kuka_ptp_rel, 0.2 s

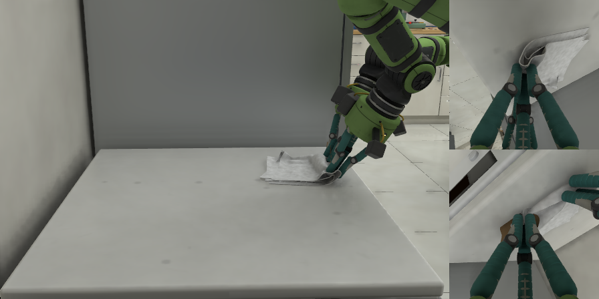R joints 82 15 -88 99 -108 62 -137, 469 120 872, 20 47 -86, -72 67 20, 4. L joints -54 144 40 142 56 -65 88, 419 180 874, 50 11 -86, 31 90 30, 9. Torso joints 651. Camera -81 1005 1199, 66 -69 -29, -72 -69 0

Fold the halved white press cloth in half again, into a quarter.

R: PTP_REL {A1 0.02, A2 0.00, A3 -0.06, A4 0.02, A5 -0.01, A6 -0.04, A7 0.04}
R: GRIP(0.0)
L: PTP_REL {A1 0.04, A2 -1.81, A3 2.25, A4 0.24, A5 1.93, A6 -1.55, A7 -2.34}
L: GRIP(37.1)
